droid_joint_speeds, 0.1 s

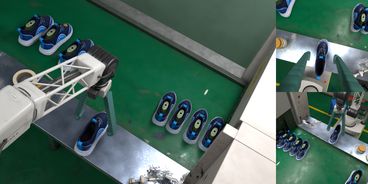R joints 2 2 111 1 67 -10, 620 -13 111, 0 2 -100, 12 -99 -2, 130. Torso joints 105. Camera 66 -381 1342, 53 20 -82, 53 -84 14

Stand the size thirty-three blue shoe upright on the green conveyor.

[0.08, 0.10, 0.22, 0.10, -0.29, -0.07, 0.53, 0.000]
